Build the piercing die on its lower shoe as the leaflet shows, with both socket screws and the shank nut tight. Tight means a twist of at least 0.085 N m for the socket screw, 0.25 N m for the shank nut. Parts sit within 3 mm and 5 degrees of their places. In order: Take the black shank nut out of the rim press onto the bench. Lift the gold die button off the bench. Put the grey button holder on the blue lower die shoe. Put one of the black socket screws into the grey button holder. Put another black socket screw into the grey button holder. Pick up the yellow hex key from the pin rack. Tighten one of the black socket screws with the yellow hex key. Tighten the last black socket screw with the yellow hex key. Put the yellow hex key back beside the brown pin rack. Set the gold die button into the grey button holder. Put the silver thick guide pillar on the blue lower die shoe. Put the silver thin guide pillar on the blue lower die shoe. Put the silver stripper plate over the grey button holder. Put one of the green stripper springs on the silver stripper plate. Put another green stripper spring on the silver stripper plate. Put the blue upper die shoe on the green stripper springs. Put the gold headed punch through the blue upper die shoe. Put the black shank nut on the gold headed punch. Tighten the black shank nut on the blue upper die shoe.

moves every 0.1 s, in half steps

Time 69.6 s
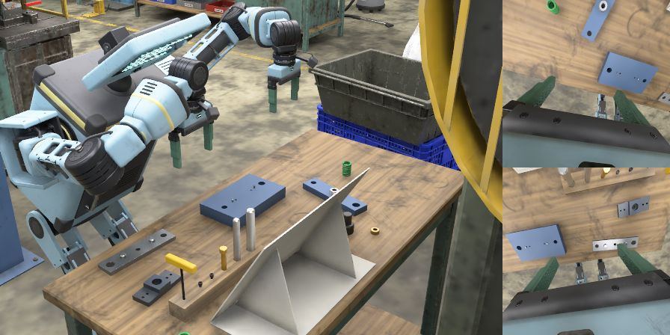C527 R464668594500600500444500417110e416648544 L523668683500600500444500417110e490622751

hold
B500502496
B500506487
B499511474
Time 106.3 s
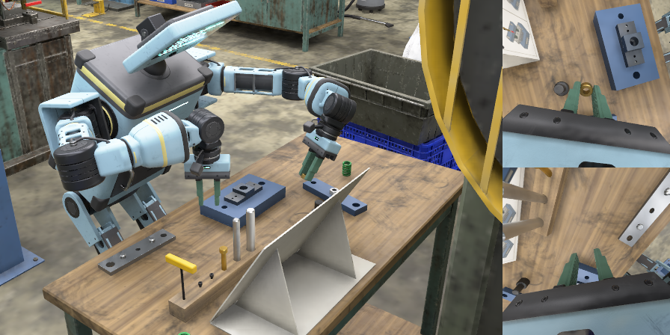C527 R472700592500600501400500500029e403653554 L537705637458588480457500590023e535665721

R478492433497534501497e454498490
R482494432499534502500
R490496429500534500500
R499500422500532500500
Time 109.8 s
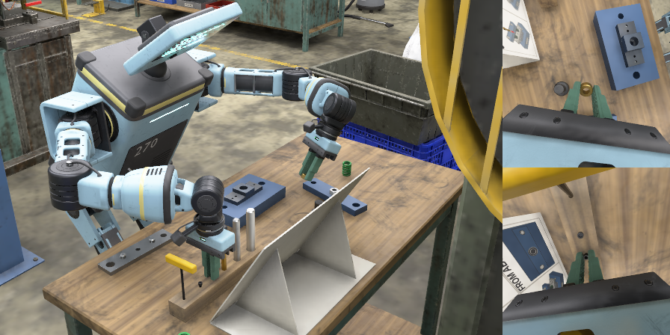C527 R476721544500600500421500561009e399663552 L537705637458588480457500590023e535665721

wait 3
R500494500
R500486500
R500480500e502484501
R500476500
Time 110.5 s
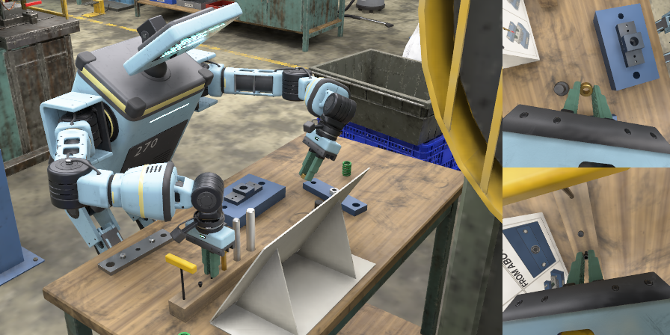C527 R476719544500600500421500561009e399662553 L537705637458588480457500590023e535665720

R499468502
R499458502
R498436506
R492420514
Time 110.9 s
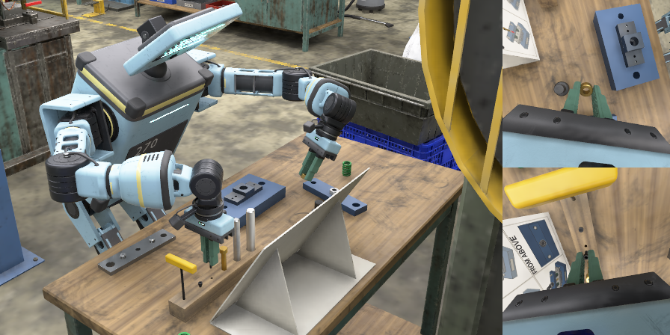C527 R476709545501600500421501561009e399658553 L537705636458588480457500590023e535665720

R475438540
R459466563
R456486577
R462494584e468492498
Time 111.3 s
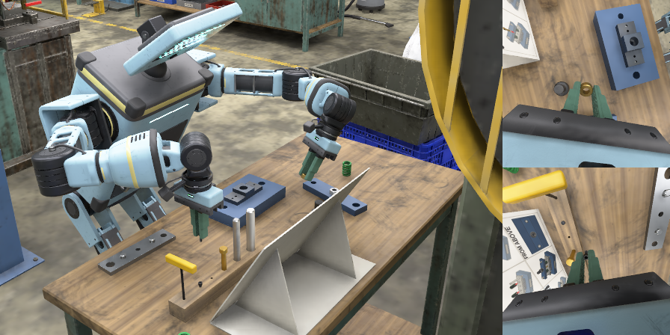C527 R469699554501600499421501561009e392655552 L537705637458588480457500590023e535665721

R478500590
R496504594
R513506594
R525508592
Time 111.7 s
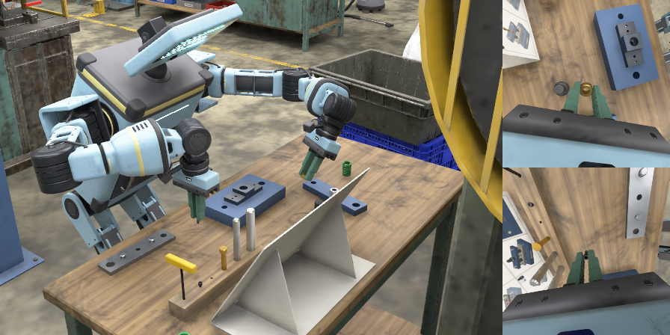C527 R467700577501600499421501561009e394653553 L537705637458588480457500590023e535666720

R530508590e561488514
R531508588
R530510590
R530510590
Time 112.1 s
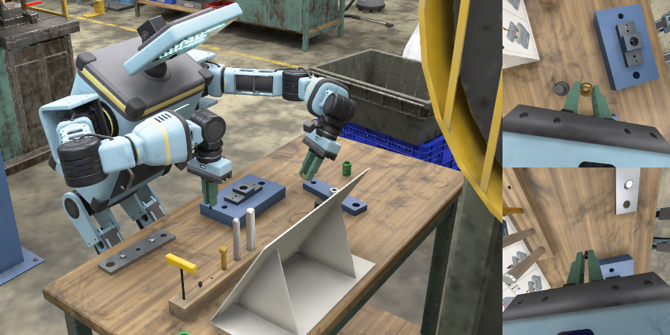C527 R473701594500600499421500561009e408651556 L537705637458588480457500590023e535665720

R531508588e570488531
R531510588
R531510588
R531510588
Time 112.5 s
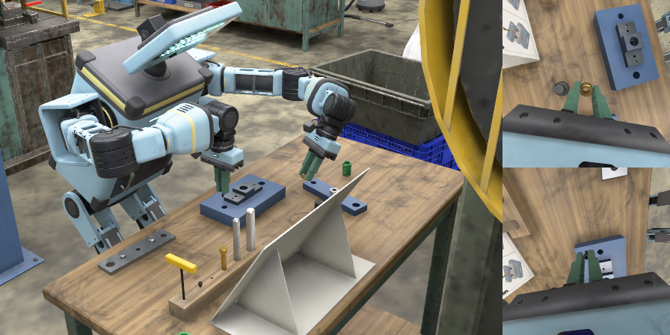C527 R480704616500600500421500561009e424649564 L537705637458588480457500590023e535665720

R531508588e568494550
R527512587
R522524567
R516534545
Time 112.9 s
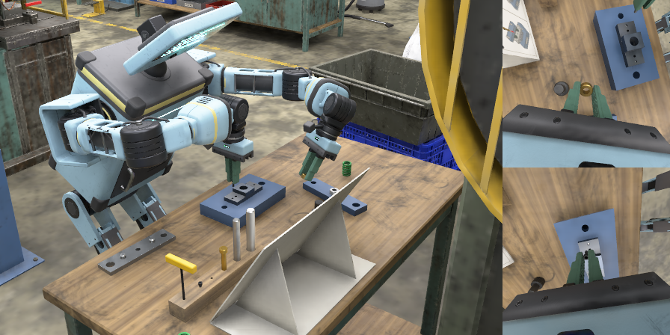C527 R487707634500600499421500561009e438649575 L537705637458588480457500590023e535665720

R508536523
R501528507
R500516500
hold
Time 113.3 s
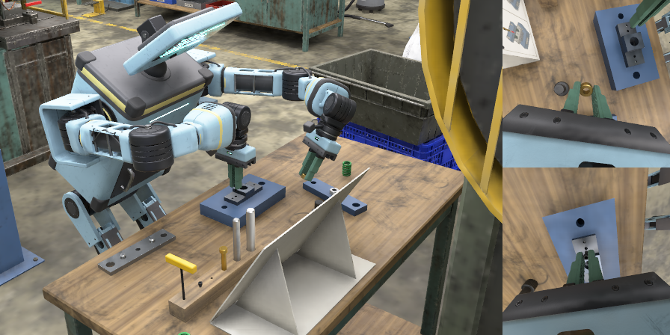C527 R488713637500600500421500561009e441653576 L537705636458588480457500590023e535665720

hold
hold
R501508498500486500500
R499514497500472500500
R499516497500470500500
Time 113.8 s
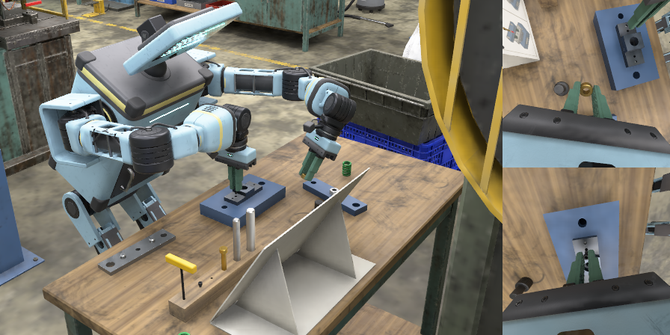C527 R488715637500600500415500552009e441654576 L537705637458588480457500590023e535665721

R500514500500474500500
R500510500500484500500e500500500
R500508500
R500506500
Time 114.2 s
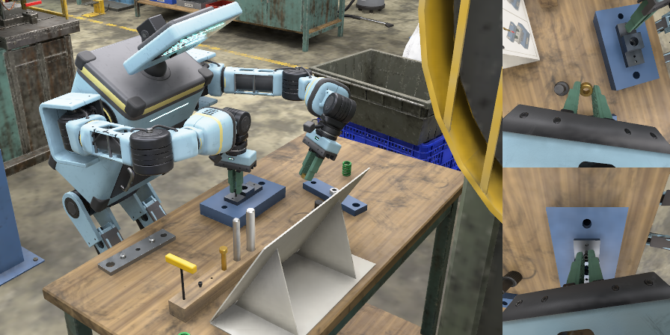C527 R488717637501600500409501541009e441655576 L537705637458588479457500590023e535665721

R499508502
R500506500
R500506500
hold
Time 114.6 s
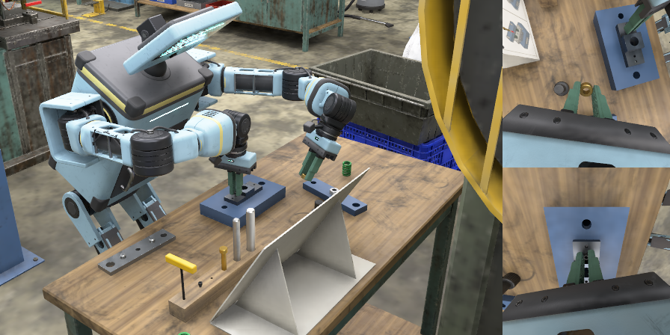C527 R488719637500600500409500541009e441656576 L537705637458588480457500590023e535665721

hold
hold
R500502500
R500506500
R500508500
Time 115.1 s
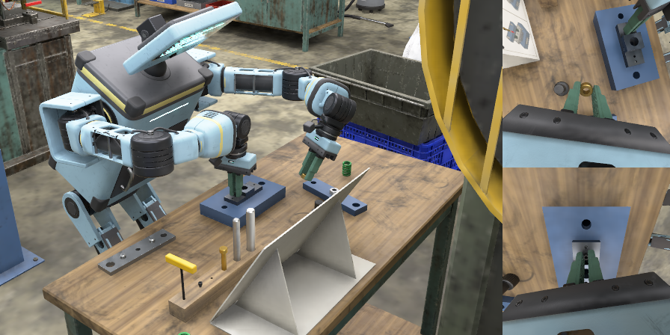C527 R488720637500600500409500541009e441656576 L537705637458588480457500590023e535665721

R500506500
R501508498
R501508498500502500500
R501508498500512500500
R501510498500522500500
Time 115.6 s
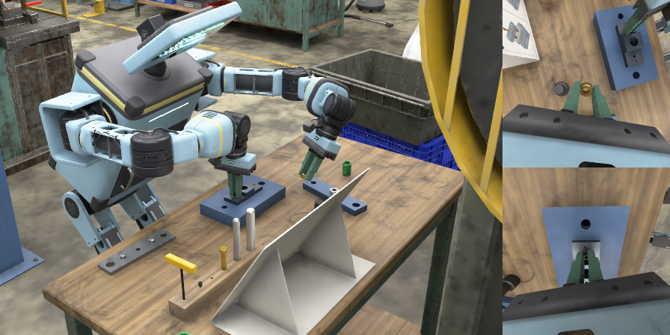C527 R488720637501600500411501545009e441656576 L537705637458588480457500590023e535665721

R501508498500530500500
R501508498500532500500
R501508498500532500500
R501508498500532500500
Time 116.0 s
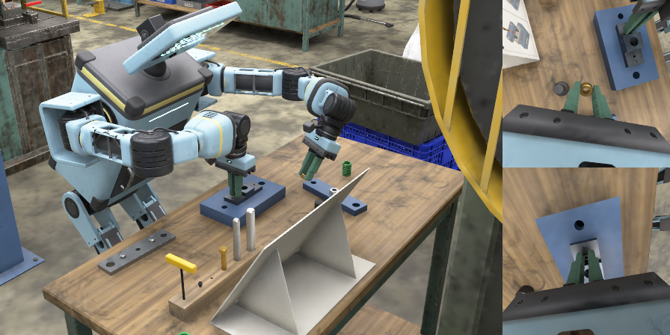C527 R487720637501600500423501564009e441656576 L537705637458588480457500590023e535665721

R501508498500530500500
R501508498500528500500
hold
R501508498499506502500
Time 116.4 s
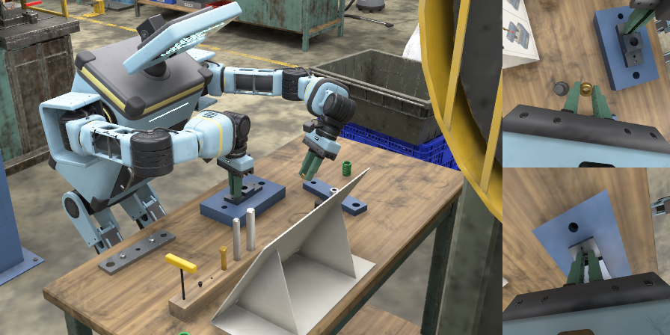C527 R487720637501600500436501577009e441656576 L537705637458588480457500590023e535665721

hold
hold
R501506498
hold
R501504498
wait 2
R501504498500500500514
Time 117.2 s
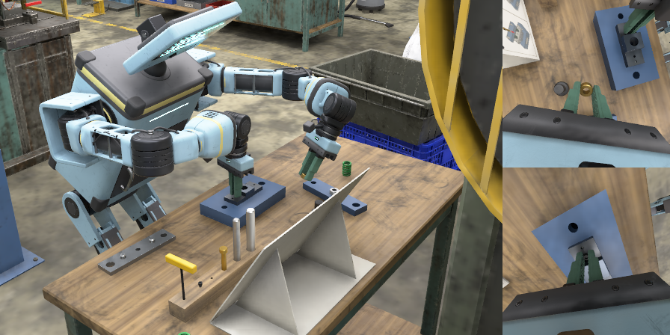C527 R487720637500600500436500577009e442656576 L537705637458588480457500590023e535665721

R501504498500500500506
hold
hold
hold
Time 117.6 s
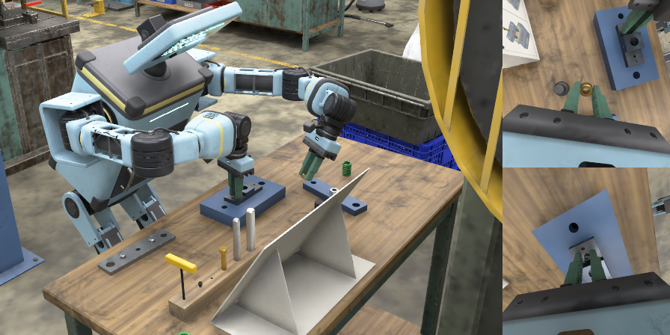C527 R488720637500600500436500577015e442656576 L537705637458588480457500590023e535665720

hold
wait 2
R499482502
R498462499e493472497
R493442484
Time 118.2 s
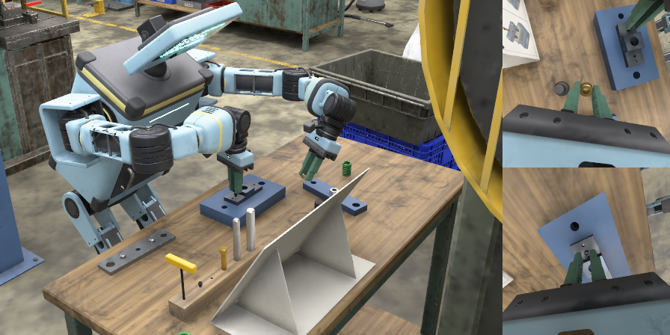C527 R487715637500600500436500577015e441653576 L537705637458588480457500590023e535665720

R488434467500498500504
R478450442500494500500
R472474421500492500500
R469486412500492500500
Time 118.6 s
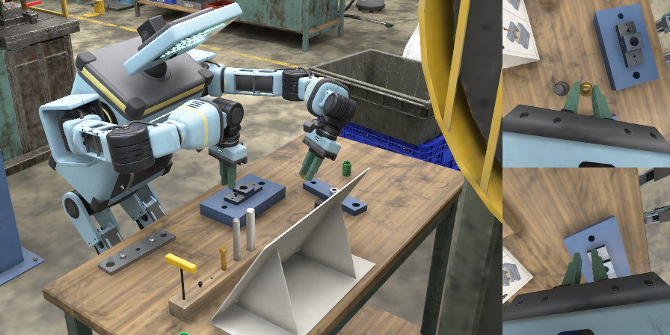C527 R482705623501600500433500574019e431649568 L537705637458588479457500590023e535665721

R470486410500492500500
R470486410499492502500e428500460
R469488412499492502500
R469488412499492502500
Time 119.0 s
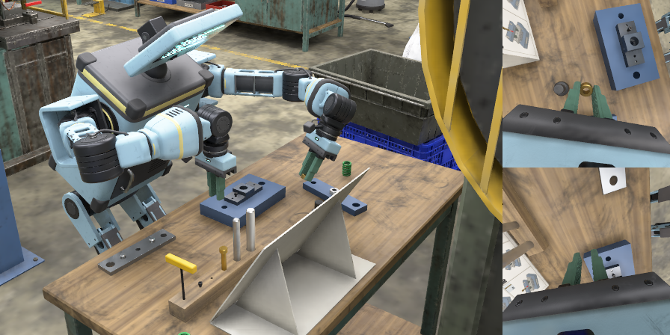C527 R475702603500600500428500570019e414650559 L537705637458588479457500590023e535666721

R469486412500492500504
R470488410500492500500e431502478
R470488410500494500500
R467488411498494499500
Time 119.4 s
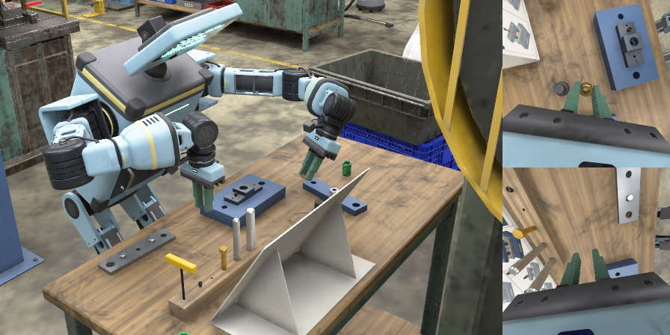C527 R468699583501600501425500566023e399651554 L537705637458588479457500590023e535665721

R467488411497492501500
R475486412499492502500
R485484410500492500503
R498482409
